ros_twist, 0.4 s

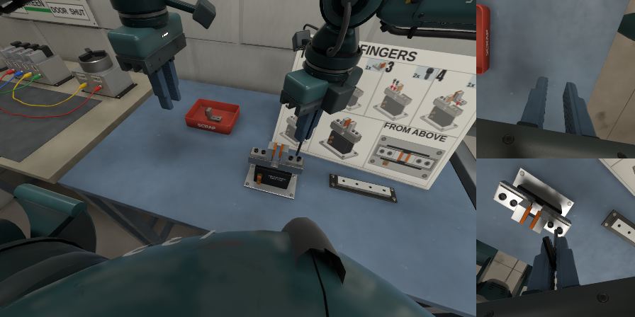R 400 -18 1033, 0 0 -100, 71 -71 0, 5. L 369 237 1081, 0 0 -100, -100 1 0, 20. Base. Head 17 50. Camera 103 23 1281, 62 19 -76, 29 -96 0

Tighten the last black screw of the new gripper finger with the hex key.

right_twist: {linear: {x: -0.005, y: -0.013, z: 0.001}, angular: {x: -0.01, y: 0.00, z: 2.18}}
right_gripper: {position: 0.000}
left_twist: {linear: {x: 0.000, y: 0.000, z: 0.000}, angular: {x: 0.00, y: 0.00, z: 0.00}}
left_gripper: {position: 0.020}
cmd_vel: {linear: {x: 0.000, y: 0.000}, angular: {z: 0.000}}
head: {pan: 0.00, tilt: 0.00}
